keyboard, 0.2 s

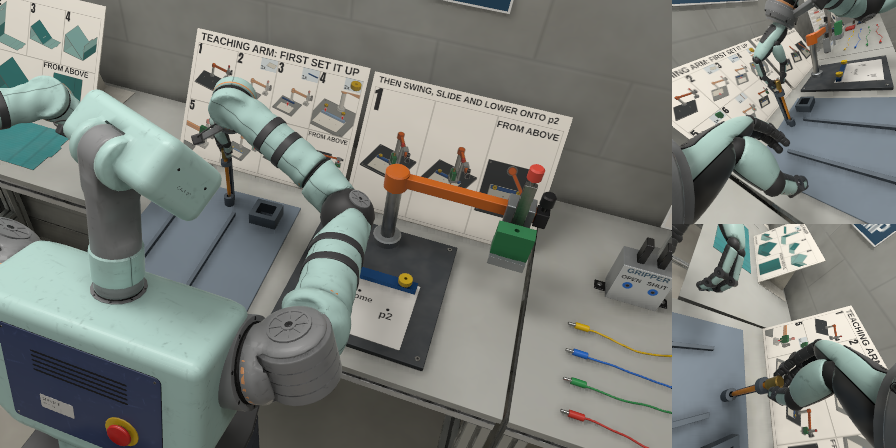R -181 775 993, 10 99 5, -44 0 90, 8, tips 12 28 104, 18 52 106, 4 45 105. L -370 807 944, 23 91 -36, -85 0 -53, 44, tips 13 -11 104, 18 -68 106, 3 -68 105. Base. Camera 1753, 4 70 71, 100 -6 0

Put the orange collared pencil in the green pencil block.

R> r24 x8 thumb 1 6 -2 index -1 -3 -1 middle 0 -1 -1
